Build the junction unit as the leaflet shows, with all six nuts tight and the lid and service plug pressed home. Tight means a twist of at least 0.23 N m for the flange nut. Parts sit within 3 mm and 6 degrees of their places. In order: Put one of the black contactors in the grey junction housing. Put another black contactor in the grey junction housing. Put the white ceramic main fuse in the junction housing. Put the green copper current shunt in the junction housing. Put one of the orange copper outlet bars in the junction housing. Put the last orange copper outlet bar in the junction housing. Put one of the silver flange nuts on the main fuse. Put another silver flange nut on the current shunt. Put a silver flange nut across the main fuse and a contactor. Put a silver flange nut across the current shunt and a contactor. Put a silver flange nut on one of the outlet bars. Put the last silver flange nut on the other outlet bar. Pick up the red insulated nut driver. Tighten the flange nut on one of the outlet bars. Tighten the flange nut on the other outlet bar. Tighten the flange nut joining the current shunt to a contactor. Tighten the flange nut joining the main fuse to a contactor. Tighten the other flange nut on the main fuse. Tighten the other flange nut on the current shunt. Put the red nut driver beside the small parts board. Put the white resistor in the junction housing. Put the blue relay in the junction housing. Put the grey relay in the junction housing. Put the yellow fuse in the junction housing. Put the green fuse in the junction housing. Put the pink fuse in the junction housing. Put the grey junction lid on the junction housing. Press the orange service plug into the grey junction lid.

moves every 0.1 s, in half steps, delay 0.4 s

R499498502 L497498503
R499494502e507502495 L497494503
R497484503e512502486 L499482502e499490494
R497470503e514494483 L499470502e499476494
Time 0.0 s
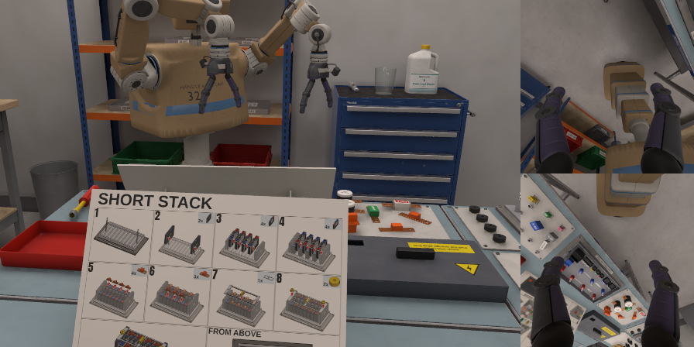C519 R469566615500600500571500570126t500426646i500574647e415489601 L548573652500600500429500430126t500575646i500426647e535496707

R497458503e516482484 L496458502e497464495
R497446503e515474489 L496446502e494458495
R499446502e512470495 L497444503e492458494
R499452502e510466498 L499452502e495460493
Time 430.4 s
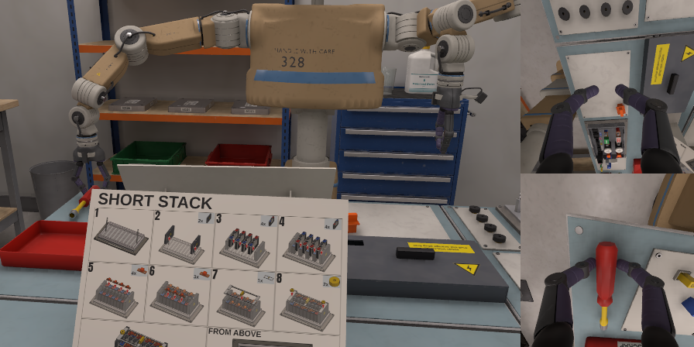C519 R371629594501600500600499500031t500475646i500522645e402522623 L613576538500600500486500401024t500520646i500480646e655489566

hold
R503474503t500510500i500495500
R506450499
R523434491t500505500
R548430477t500503500i500495500
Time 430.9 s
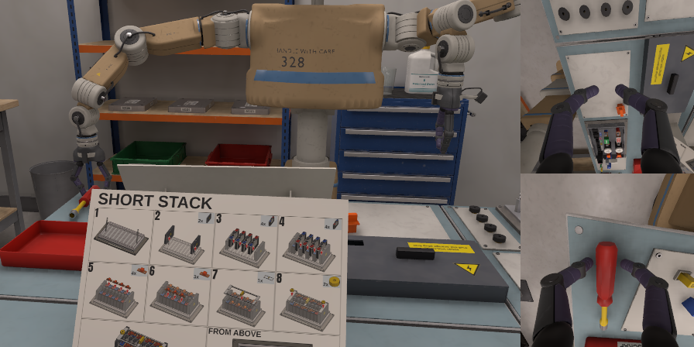C519 R371629594501600500600499500041t500470646i500528646e402522623 L613576538500600500486500401024t500520646i500480646e655489567

R579454459500498500500i500495500
R603480442t500505499i500495499
R615494437501498498500t500514495i500483493
R618498437501498498500t500505498i500494498
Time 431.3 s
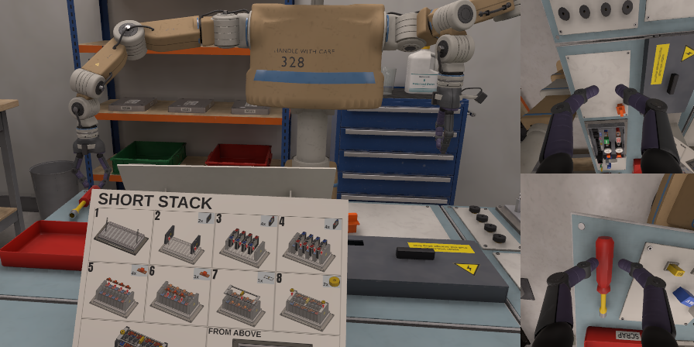C519 R374618592500600500600500500028t500479646i500523646e400515629 L613576538500600500486500401024t500520646i500480646e655489567

R615498437t500496501i500502501
R615496437501498498500i500508504
R614496439t500494502
R607498443498498499500
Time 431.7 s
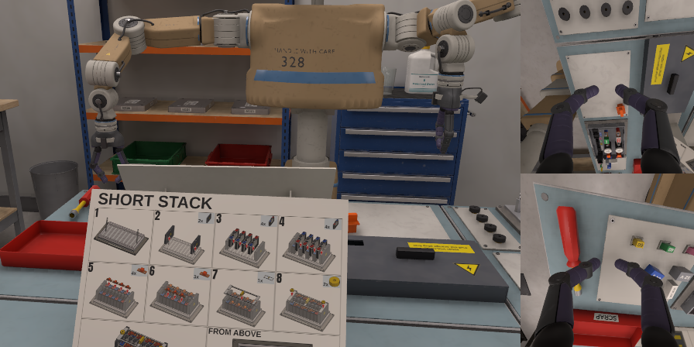C519 R395614580500600500600500501009t500487644i500513643e402515623 L613576538500600500486500401024t500520646i500480646e655489566

R592500452498498499500
R569504464
R541512479
R515518494
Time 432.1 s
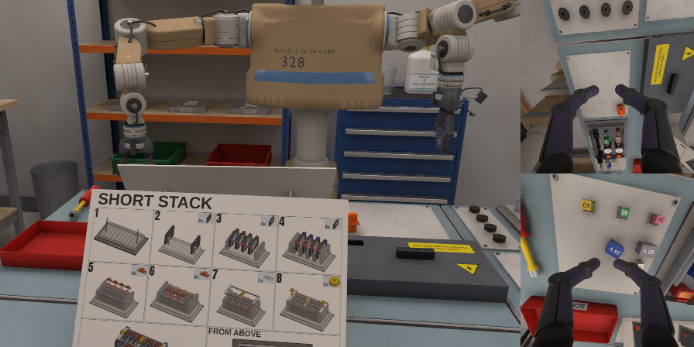C519 R419615565500600501600500503021t500481646i500518646e408516607 L613576538500600500486500401024t500520646i500480646e655489567

R504516501
R502510501
R499504502
hold
